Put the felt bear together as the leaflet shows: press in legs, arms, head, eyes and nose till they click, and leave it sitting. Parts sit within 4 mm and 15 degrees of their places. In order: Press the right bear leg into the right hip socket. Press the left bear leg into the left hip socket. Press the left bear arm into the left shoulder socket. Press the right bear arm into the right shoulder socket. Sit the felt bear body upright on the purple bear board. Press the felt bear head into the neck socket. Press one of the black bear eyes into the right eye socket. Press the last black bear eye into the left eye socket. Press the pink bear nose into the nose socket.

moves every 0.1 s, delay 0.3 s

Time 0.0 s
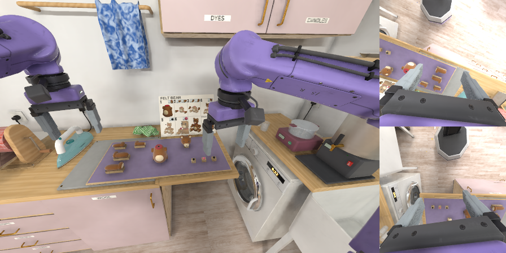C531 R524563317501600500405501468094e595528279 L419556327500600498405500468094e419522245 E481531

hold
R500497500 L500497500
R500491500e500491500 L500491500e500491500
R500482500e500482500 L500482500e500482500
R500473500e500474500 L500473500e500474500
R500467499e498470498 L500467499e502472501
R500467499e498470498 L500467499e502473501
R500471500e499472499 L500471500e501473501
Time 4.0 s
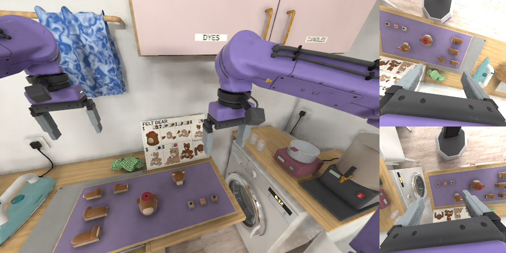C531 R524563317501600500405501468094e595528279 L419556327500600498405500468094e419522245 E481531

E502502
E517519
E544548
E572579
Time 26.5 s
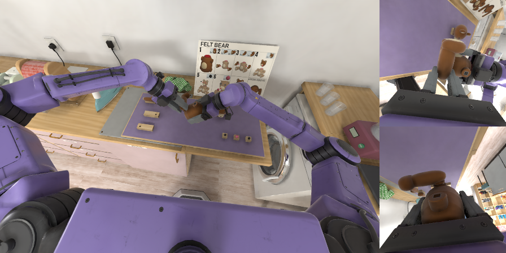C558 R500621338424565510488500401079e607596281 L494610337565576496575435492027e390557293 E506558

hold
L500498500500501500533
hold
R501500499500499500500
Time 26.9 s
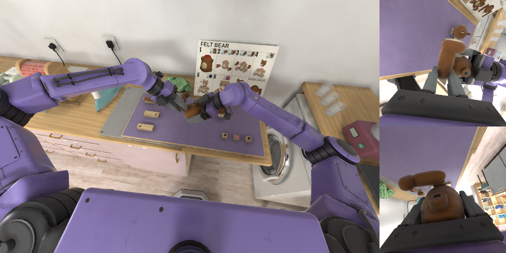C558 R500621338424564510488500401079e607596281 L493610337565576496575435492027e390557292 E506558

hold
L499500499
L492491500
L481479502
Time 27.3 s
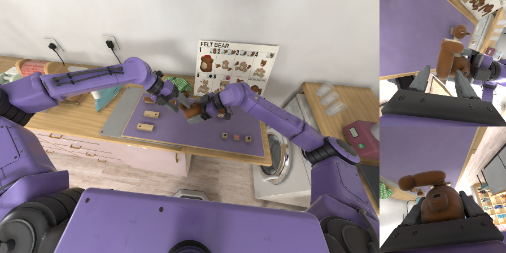C558 R500621338424564509488500401079e607596281 L493609337565576495575435491060e390557293 E506558

L467467507499496501500
L455461513497491503500
L450471527493480508500
L450489542489468513500
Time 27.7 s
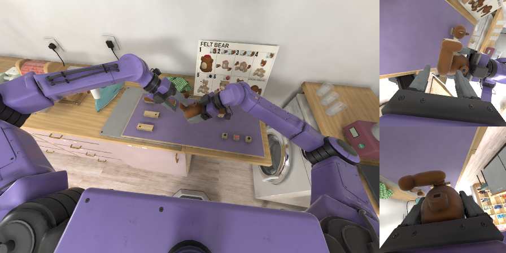C558 R500621338424564509489500401079e607596281 L490605337565576495575435491060e389557291 E506558

L453509553486458518500e510484505
L456520558484453520500
L457525559484451521500
L457527558484450521500
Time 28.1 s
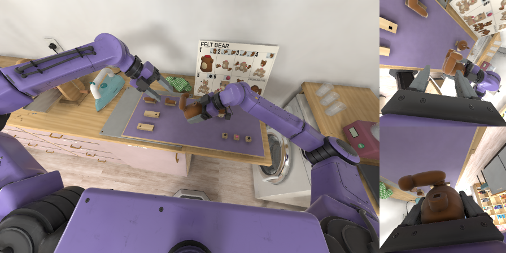C558 R500621338424564509489500401079e607596282 L474597347558581504580442516060e385553285 E506558

L457527557484450521500
L458528555485450521500
L461535551486453520500
L467545546488458519500
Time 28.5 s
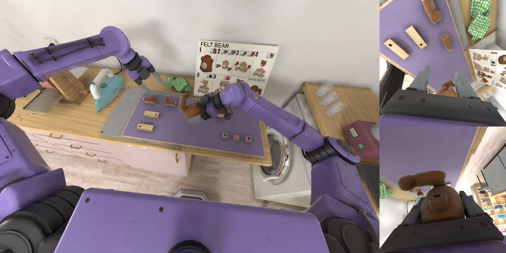C558 R500621338424564509489500401079e607596281 L460606367533594511567468567060e393547291 E506558

L475553533491468514500e546530533
L485557520495480510500
L491552508498490505500
L496544502
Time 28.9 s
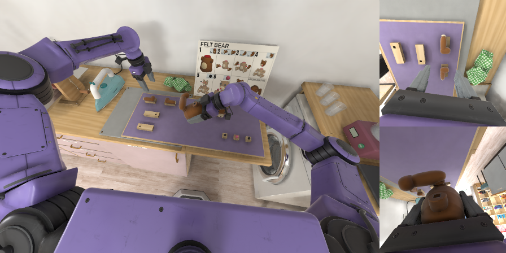C558 R500621338424564509488500401079e607596281 L447618384507600505527494596060e411546303 E506558

L499529500
L500515500
hold
hold
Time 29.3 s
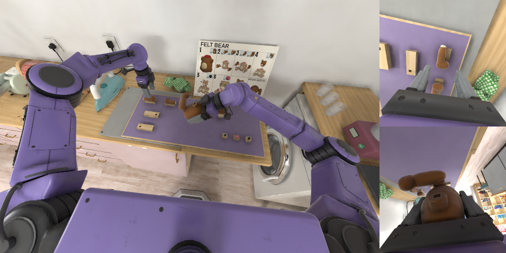C558 R500621338424564509489500401079e607596281 L445635387500600501515499599060e419556309 E506558

hold
hold
L500512500501500500500
L500523500502500499500
L500530500
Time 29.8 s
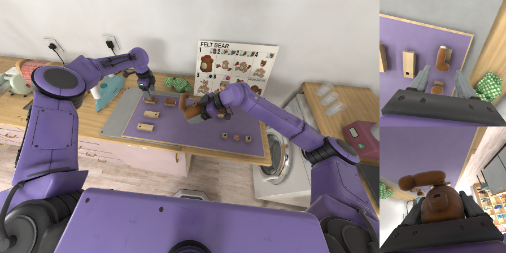C558 R500621338424564509489500401079e607596281 L445638387500600502515498599060e419558310 E506558

L500527500
L500517500
hold
L501502500
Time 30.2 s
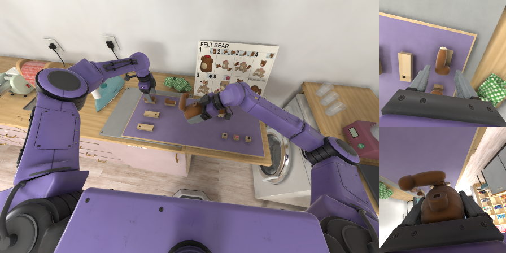C558 R500621338424564509489500401079e607596281 L444643387501600503515497599060e419560310 E506558

hold
hold
hold
L500500500500500500460
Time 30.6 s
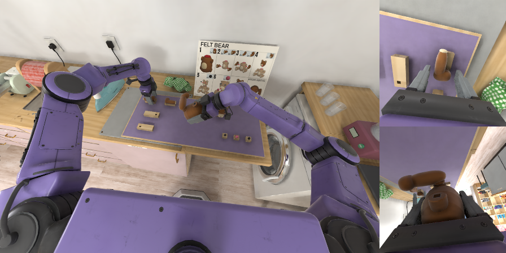C558 R500621338424564509489500401079e607596281 L445648387501600503515496599060e420562310 E506558

L500499500500500500460
L500499499500500500460
L500500500501500500490
L500490500501500500490
L499473500500500500490
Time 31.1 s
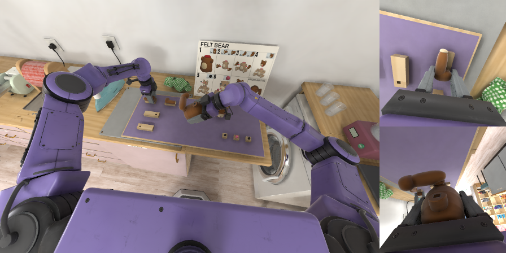C558 R500621338424564509489500401079e607596281 L445648387501600503515497599038e420563311 E506558

L500451498500502500500e490477493
L503435495501504499500
R500499499 L510428488503510496500
L520427480505518493500
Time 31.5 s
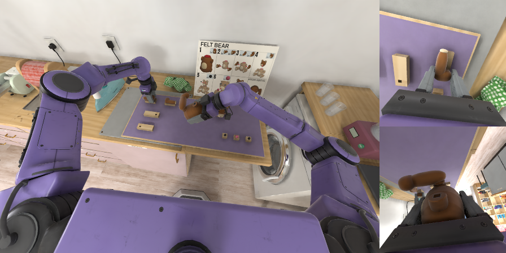C558 R500621338424564509489500401079e607596281 L445647387501600504515496599038e419561310 E506558

L531433470508527489500
L541442461510535486500
L549451453512542484500e458491470
L554459447514547482500
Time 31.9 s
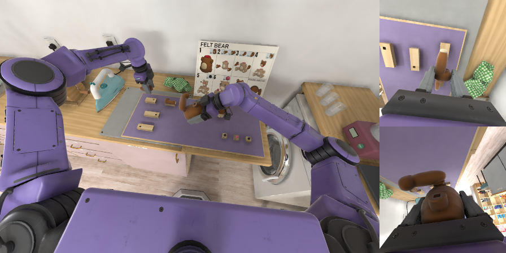C558 R500622338424564509489500401079e607596281 L447623384505600507524492597038e413549305 E506558

L557463443515549481500
L558466441515550480500
L557467441515550481500
L556467442515550481500
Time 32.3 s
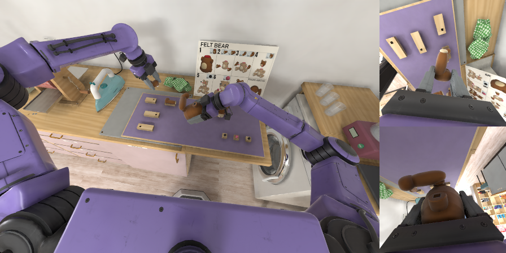C558 R500621338424564509489500401079e607596281 L462606370526596514560473575038e400543295 E506558

L554477449513544482500
L554494458510536485500
L549512470507524490500
L541523482504513494500e513513517
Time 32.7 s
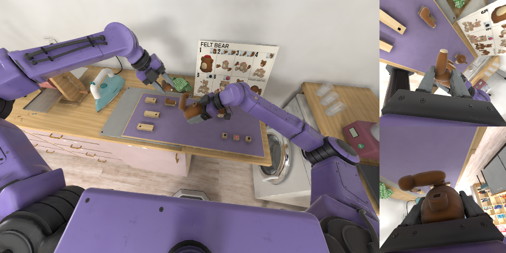C558 R500621338424564509489500401079e607596281 L481594351552585507582448526038e392547290 E506558

L528522490
hold
L505506498
hold
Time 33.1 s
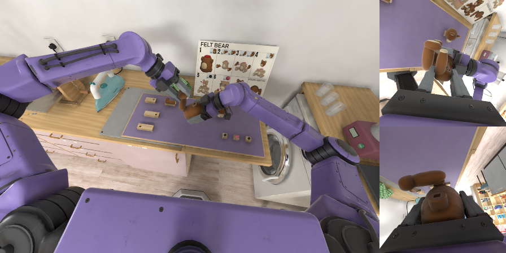C558 R500621338424564509489500401079e607596281 L497595339563578496577437493038e394551294 E506558

hold
hold
hold
L502501499
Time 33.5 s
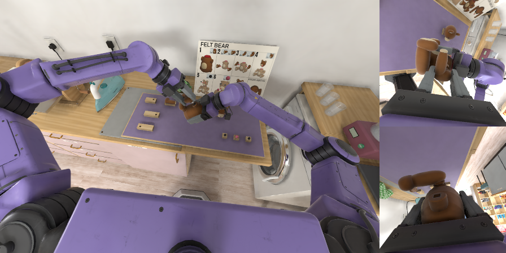C558 R500621338424564509489500401079e607596281 L500598338564577496576436492038e396553296 E506558

L502501498501500500500
L504503497
L505503498
L505504499
L505505500
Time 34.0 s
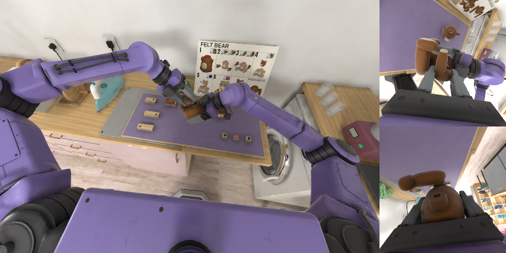C558 R500621338424564509489500401079e607596281 L501599338564577496576436492038e396553296 E506558

L504505499
L504505499
L505505499500499500500
L505505499
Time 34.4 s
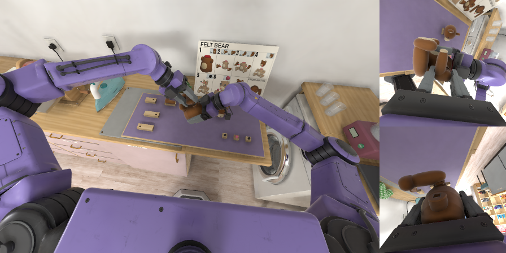C558 R500621338424564509488500401079e607596281 L503600338564577496576436492038e397553296 E506558

L505505499
L504504499
L503503499
hold
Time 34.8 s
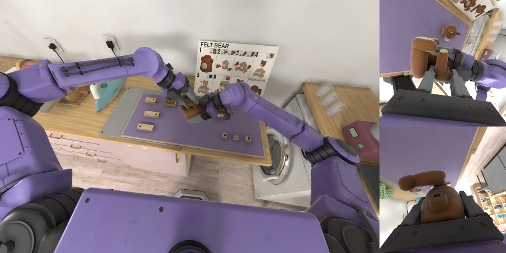C558 R500621338424564509489500401079e607596281 L504602337564577497576436492038e398553297 E506558

L501500499
L499498499
L498497500
L498497500
L498497500
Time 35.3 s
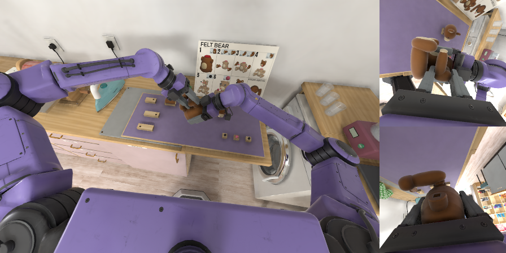C558 R500621338423563509489500401079e607597281 L504602337564576497576436492038e398553298 E506558

hold
hold
hold
L500500500500500500500
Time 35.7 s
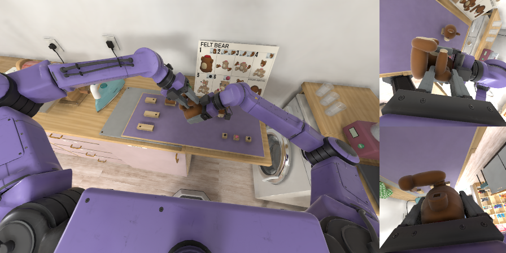C558 R500621338423564509489500401079e607596281 L504602337565576497576435492038e397553297 E506558

hold
hold
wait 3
L500500499
hold
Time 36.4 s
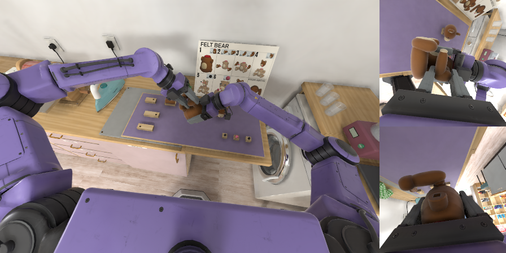C558 R500621338424564509489500401079e607596281 L504602337565576497576435492038e397553297 E506558

hold
L500499500500500500514
L500499500500500500508
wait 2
L496496499
L486484500
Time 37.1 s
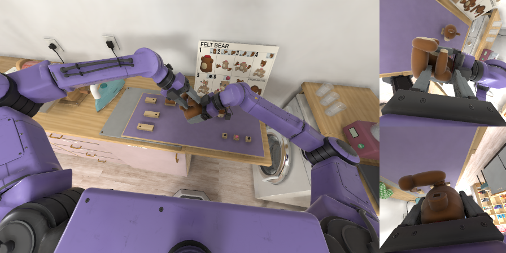C558 R500621338424564509489500401079e607596281 L504602337565576497576435492047e397553297 E506558

L473470502500499501500
L460461509498494503500
L454465519495486507500
L456485534491473512500
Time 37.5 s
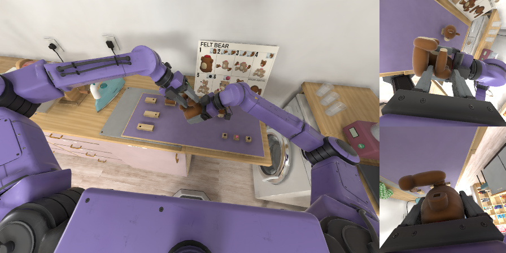C558 R500621338424564509489500401079e606596281 L502599337565576497576435492046e396553296 E506558

L462508546487462517500
L468526553485455520500
R501499501503497500500 L471533554485452521500e533479516
R501499500514488499500 L472536553485451521500e541482521
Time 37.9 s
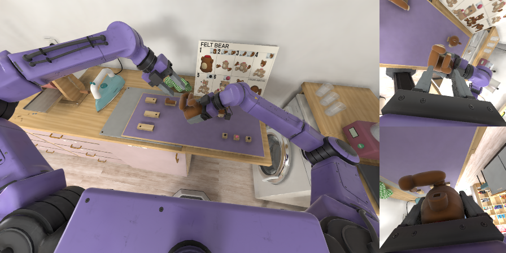C558 R500621338424564509489500401079e607596282 L489590343560580502580440506046e392548291 E506558

R500498499527478498500 L472538552486450521500e550487525
R500499499539468496500 L472540551486450521500
R500499499546462495500 L474543548486452521500
R501499500550458495500 L477550542488458519500
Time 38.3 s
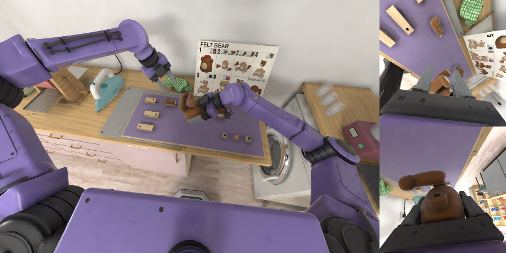C558 R500621338424564509496508400079e606596281 L478601363533594512571467562046e401542294 E506558

R500498500551457495500 L482557534490465516500
R500499500552457495500 L487562523494476511500
R499499499552457495500 L492560513497486507500
R500499499552457495500 L496551505
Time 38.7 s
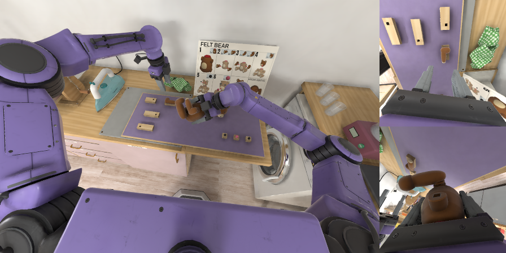C558 R500621338423563509537555425079e607595282 L470615379506600506533493594046e420542304 E506558

R500498499552457495500 L498538501
R500498499552457495500 L499522500
R500499499552457495500
R500499499552456495500
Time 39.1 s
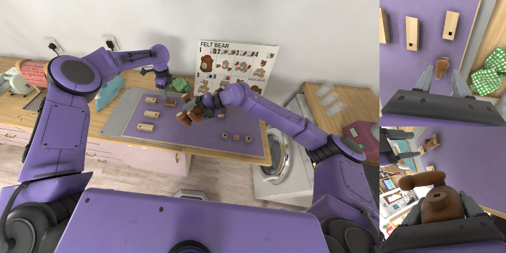C558 R500621339423563508562578494079e608593282 L467634383497600501517499599046e432553311 E506558

R500499500551457494500e499500501
R500499500548459495500
R500499500543464495500
R500499500536470497500
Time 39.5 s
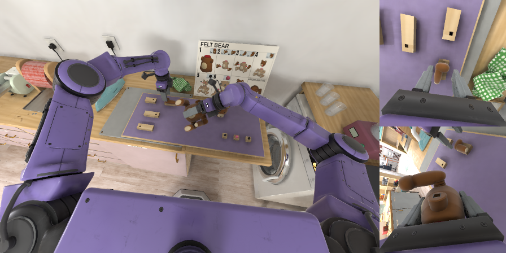C558 R499620339422563507550555567079e608592282 L467638384497600502517499599046e432555312 E506558

R500499500527478497500
R500499500516487499500
R500499500507494499500
hold
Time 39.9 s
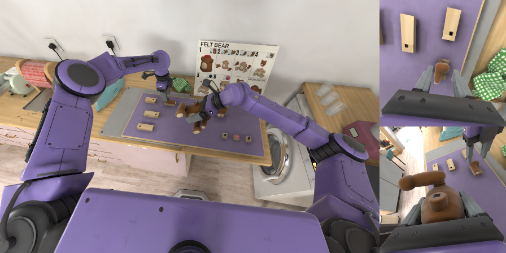C558 R499620339423564506521516596079e608592282 L467638383497600502517499599046e432555311 E506558

hold
hold
L501511499501500500514
L502522499502499500500e498511503
L502528499e500515503
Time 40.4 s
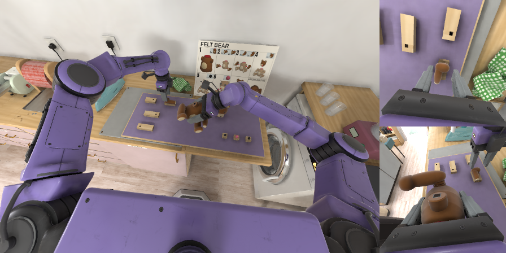C558 R499620339423564506509502600079e608591282 L467638384497600502517499599046e432555312 E506558

L501524501
L500516501
hold
hold
